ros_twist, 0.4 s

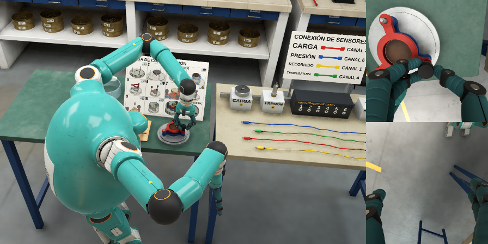R 297 -383 161, 0 0 -100, 0 100 0, 126, tips 0 -75 146, 12 74 147, -12 74 147. L 406 72 87, -2 3 -100, 77 -64 -3, 16, tips 0 17 146, 12 -17 147, -12 -15 146. Base. Camera -185 -1083 1260, 34 67 -66, 91 -42 4

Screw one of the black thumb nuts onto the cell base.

right_twist: {linear: {x: 0.000, y: 0.000, z: 0.000}, angular: {x: 0.00, y: 0.00, z: 0.00}}
right_gripper: {position: 0.126}
right_thumb: {thumb_x: 0.000, thumb_y: 0.000, thumb_z: 0.000}
right_index: {index_x: 0.000, index_y: 0.000, index_z: 0.000}
right_middle: {middle_x: 0.000, middle_y: 0.000, middle_z: 0.000}
left_twist: {linear: {x: -0.004, y: -0.001, z: 0.001}, angular: {x: 0.00, y: 0.00, z: -1.69}}
left_gripper: {position: 0.001}
left_thumb: {thumb_x: 0.000, thumb_y: 0.000, thumb_z: 0.000}
left_index: {index_x: 0.000, index_y: 0.000, index_z: 0.000}
left_middle: {middle_x: 0.000, middle_y: 0.000, middle_z: 0.000}
cmd_vel: {linear: {x: 0.000, y: 0.000}, angular: {z: 0.000}}
